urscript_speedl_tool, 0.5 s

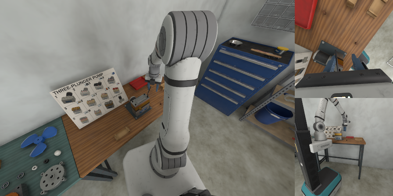R 42 511 538, -1 100 0, 96 1 -27, 50. Base. Head -20 49. Camera 1484, 0 75 66, 100 0 0

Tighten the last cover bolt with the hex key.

speedl(in_tool([-0.021, 0.105, -0.001, -0.01, 0.00, -0.04]), a=5)
rq_move(70)
set_base([0.000, 0.000, 0.000])
set_head([0.00, 0.00])
